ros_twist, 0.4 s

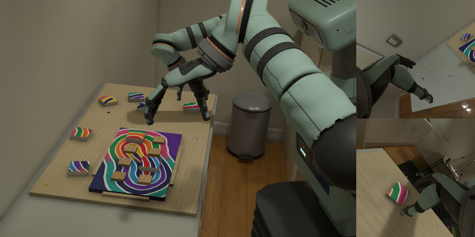R 295 -538 924, 0 1 -100, -99 14 0, 67, tips 13 -1 105, 18 79 105, 3 79 105. L 448 118 1196, 0 0 -100, -100 0 0, 81, tips 13 10 103, 18 -89 104, 3 -90 105. Base. Camera 571 834 1565, -15 -88 -46, -99 14 6

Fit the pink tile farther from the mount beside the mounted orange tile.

right_twist: {linear: {x: -0.011, y: -0.032, z: -0.026}, angular: {x: 0.00, y: 0.00, z: 0.00}}
right_gripper: {position: 0.067}
right_thumb: {thumb_x: 0.000, thumb_y: 0.000, thumb_z: 0.000}
right_index: {index_x: 0.000, index_y: 0.000, index_z: 0.000}
right_middle: {middle_x: 0.000, middle_y: 0.000, middle_z: 0.000}
left_twist: {linear: {x: 0.001, y: 0.000, z: 0.000}, angular: {x: 0.00, y: 0.00, z: 0.00}}
left_gripper: {position: 0.081}
left_thumb: {thumb_x: 0.000, thumb_y: 0.000, thumb_z: 0.000}
left_index: {index_x: 0.000, index_y: 0.000, index_z: 0.000}
left_middle: {middle_x: 0.000, middle_y: 0.000, middle_z: 0.000}
cmd_vel: {linear: {x: 0.000, y: 0.000}, angular: {z: 0.000}}
